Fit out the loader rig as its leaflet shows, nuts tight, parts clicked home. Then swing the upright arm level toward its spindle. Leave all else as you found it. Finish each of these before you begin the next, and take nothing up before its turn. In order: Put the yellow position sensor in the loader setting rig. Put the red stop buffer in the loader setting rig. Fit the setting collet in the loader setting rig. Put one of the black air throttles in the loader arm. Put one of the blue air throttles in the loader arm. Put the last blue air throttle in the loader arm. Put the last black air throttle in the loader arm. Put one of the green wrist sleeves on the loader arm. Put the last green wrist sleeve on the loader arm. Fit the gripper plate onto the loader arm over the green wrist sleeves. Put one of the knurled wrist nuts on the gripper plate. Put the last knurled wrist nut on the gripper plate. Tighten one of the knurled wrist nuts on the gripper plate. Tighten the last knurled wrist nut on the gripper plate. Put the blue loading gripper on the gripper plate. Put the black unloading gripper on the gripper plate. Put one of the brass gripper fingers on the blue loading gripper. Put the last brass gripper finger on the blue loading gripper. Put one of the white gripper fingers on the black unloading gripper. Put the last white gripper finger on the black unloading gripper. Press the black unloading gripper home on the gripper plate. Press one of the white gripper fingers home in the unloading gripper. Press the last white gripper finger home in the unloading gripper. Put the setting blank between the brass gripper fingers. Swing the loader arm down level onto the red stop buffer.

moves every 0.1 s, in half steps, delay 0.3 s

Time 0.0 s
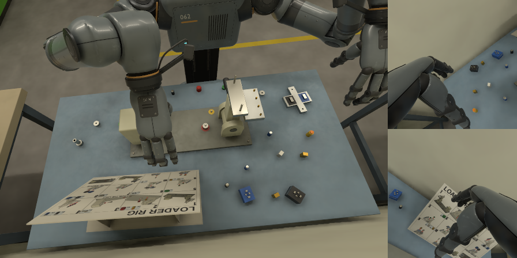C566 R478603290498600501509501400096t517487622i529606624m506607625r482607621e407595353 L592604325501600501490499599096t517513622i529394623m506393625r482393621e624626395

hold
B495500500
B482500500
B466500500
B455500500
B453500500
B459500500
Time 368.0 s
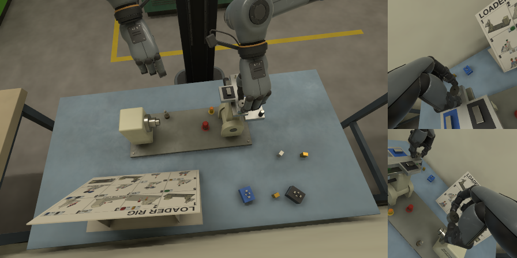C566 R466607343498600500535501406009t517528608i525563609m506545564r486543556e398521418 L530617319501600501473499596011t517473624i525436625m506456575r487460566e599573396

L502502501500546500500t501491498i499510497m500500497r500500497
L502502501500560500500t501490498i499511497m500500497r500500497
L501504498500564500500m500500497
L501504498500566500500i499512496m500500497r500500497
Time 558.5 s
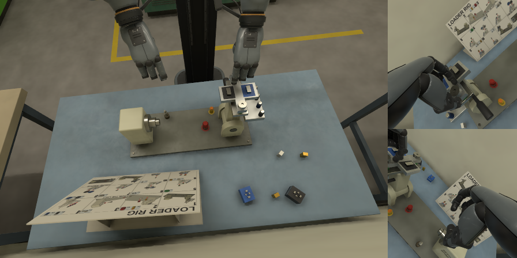C566 R467608342498600500534501406017t517523607i526569609m506544575r487540566e384542411 L528618345500600501507499600014t517475624i525432625m506456575r487460567e612569409

R500500500 Lt501495499i500505499
Lt502484496i499514495m500500497r500500498
Lt502475492i498522490r500500497
Lt503474491i498524489m500500497
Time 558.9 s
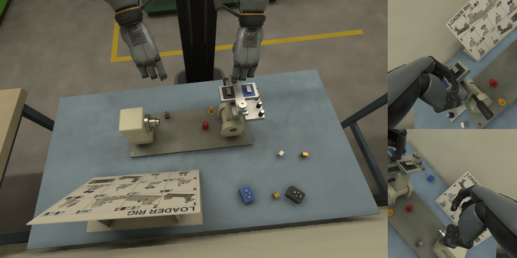C566 R467608342498600500534501406017t517523607i526569609m506544575r487540566e384542411 L528618345501600501507499600012t517475624i525436625m506456575r487460567e612569409

L500504500501502498500m500500497r500500497
L500502500501506498500m500500497r500500497
L502502501502512501500i498523490m500500497r500500497
L502502501502520501500t505478493i498520492m500500497r500500497
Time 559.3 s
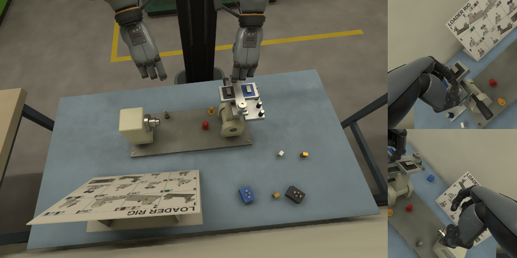C566 R466608342498600500534501406017t517523607i526569609m506544575r487540566e384542411 L527618345501600501507499600007t515471623i525438624m506456572r487460564e612569409

L500502500500524500500t506477492i498522491m500500497
L500502500500526500500t506476492i498523490m500500497r500499497
L500502500500528500500m500500497
L500502500501528498500m500499498
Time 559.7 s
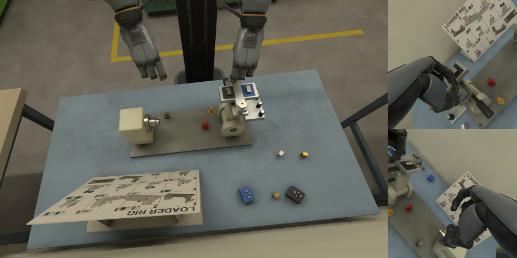C566 R466608342498600500534501406017t517523607i526569609m506544575r487540566e384542411 L527618345501600501518499598007t515471623i525438624m506456567r487460560e614569411

L500502500500526500500m500499498r500499499e507484508
L500502500502526501500
L500502500502528501500
L500502500500528500500
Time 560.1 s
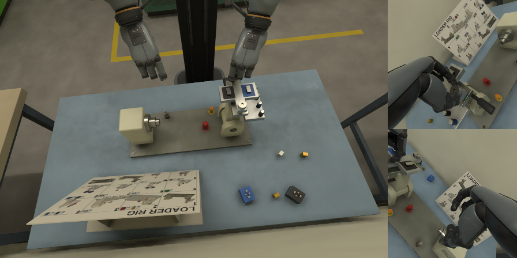C566 R467608342498600500534501406017t517523607i526569609m506544575r487540566e384542411 L527618344502600501537499593008t515471623i525438624m506456564r487459557e615566414

L500502500500526500500
L500502500500526500500
L500502500500528500500
L501500498500528500500t504478492i498521491r500499499
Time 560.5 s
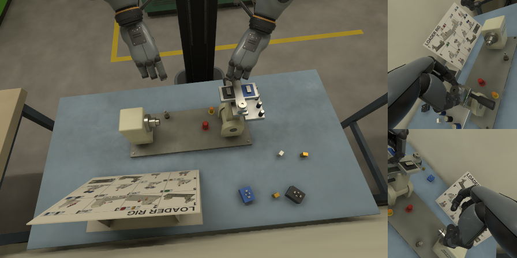C566 R467608342498600500534501406017t517523607i526569609m506544575r487540566e384542411 L527618344501600501554499584008t515471623i525438624m506455563r487458557e616564415

L500500500500496500500
Lt506478492
Lt506477492i498521490
Li498522490
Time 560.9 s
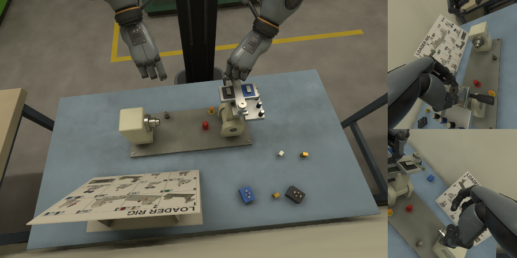C566 R466608342498600500534500406017t517523607i526569609m506544575r487540566e384542411 L527618344501600501569499573002t513467622i525441623m506455563r486457556e616563415

hold
Lt508477492
Lt508480494i498519492
Lt508484496i499515494
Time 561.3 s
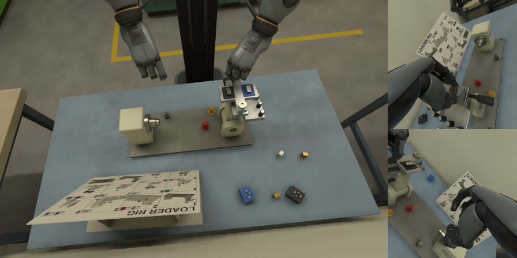C566 R466608342498600500534500406017t517523607i526569609m506544575r487540566e384542411 L527618345501600501563499577001t511466622i525442624m506455563r486457556e616564415

Lt507490497i499510496m500500502r500501502
Lt506501500i500499499m500501507r500501505
Lt505510501i501490501r500503507
Lt504511501i501488501m500500506r500501506
